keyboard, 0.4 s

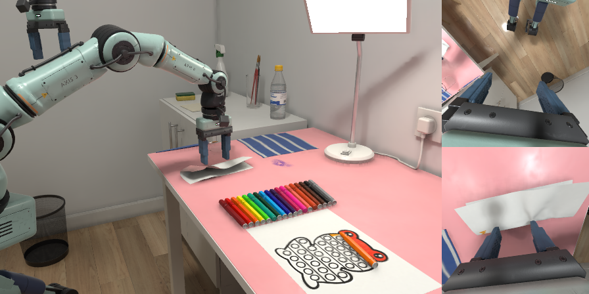R -27 393 1066, 0 100 0, -86 0 -50, 62. L -485 91 1124, 0 100 0, -93 0 37, 94. Camera 425, -1 32 95, 100 3 0

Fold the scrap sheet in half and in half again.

R> r7 z32
